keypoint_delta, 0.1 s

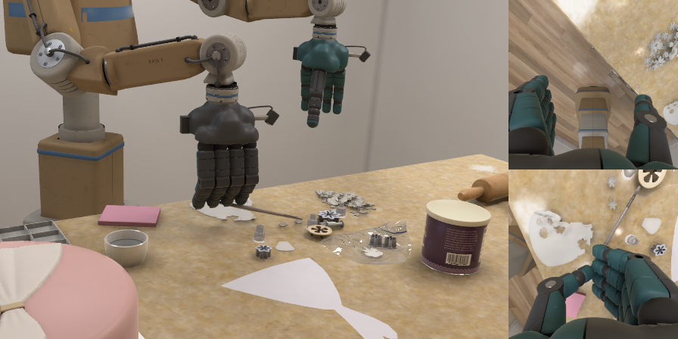R -47 389 1089, 0 100 0, 38 0 -92, 0, tips 0 -12 176, 43 9 182, 14 9 182, -14 9 182, -43 9 182. L 178 301 1503, 0 100 0, -21 0 -98, 156, tips 0 97 180, 43 -93 183, 14 -93 183, -14 -93 183, -43 -93 183. Camera 456, 2 30 95, 100 -6 0

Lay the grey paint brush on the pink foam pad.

R500495500500499500500499500t500515492i500493497m500493497r500493497l500493497 L500500500
